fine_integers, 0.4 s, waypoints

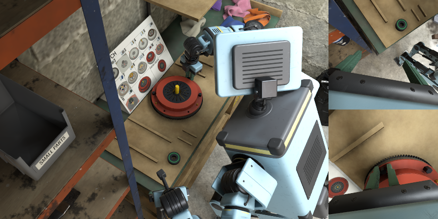R 534 -199 71, 0 0 -100, -95 30 0, 21. L 289 398 154, 33 -35 -88, -72 -70 0, 110. Base. Camera 89 724 1237, 31 -48 -82, -84 -55 0
53440,-19865,7125,-18605,25272,14,2063,28857,39832,15418,26412,-11184,6716,11000,0,0,0

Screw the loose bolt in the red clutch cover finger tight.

53804,-19906,7132,-25036,18934,26,2063,28853,39827,15422,26412,-11187,6717,11000,21,-56,-8
